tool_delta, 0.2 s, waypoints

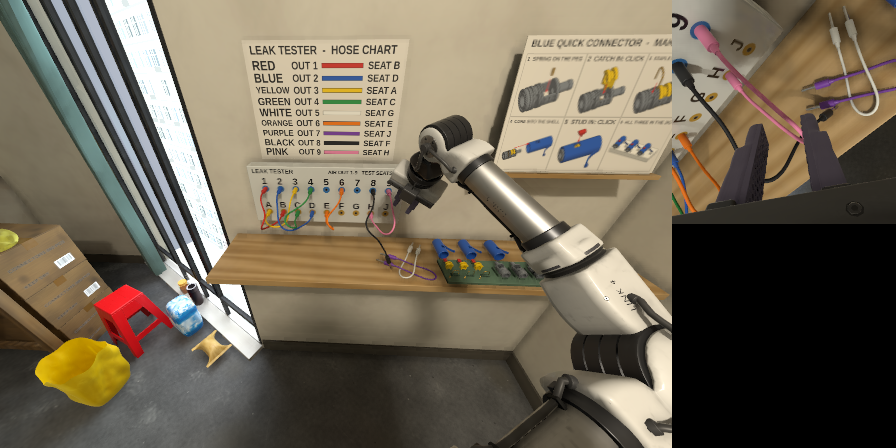R 175 273 518, -4 84 54, 80 35 -49, 27. Base. Camera 1365, 0 54 84, 100 0 0

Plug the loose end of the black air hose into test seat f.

R478531505502500537500 B500500500
